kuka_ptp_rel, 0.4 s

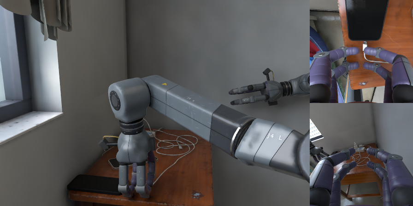R joints -10 54 -31 129 57 -7 85, 564 -48 925, 62 76 -18, 72 -65 -27, 29, tips 22 -25 176, 22 24 176, -22 24 176, -22 -24 176. L joints -18 28 18 113 40 -99 132, 431 480 751, 4 -14 -99, 70 -70 13, 10, tips 22 14 156, 22 -15 156, -22 -14 156, -22 15 156. Torso joints 663. Camera -128 812 1132, 81 -55 -21, -56 -83 0

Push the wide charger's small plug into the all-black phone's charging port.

R: PTP_REL {A1 -0.05, A2 -0.03, A3 0.03, A4 0.03, A5 -0.04, A6 -0.02, A7 0.00}
R: GRIP(29.9)
L: PTP_REL {A1 0.27, A2 -0.10, A3 -0.55, A4 -0.36, A5 -0.30, A6 0.34, A7 0.15}
L: GRIP(10.0)
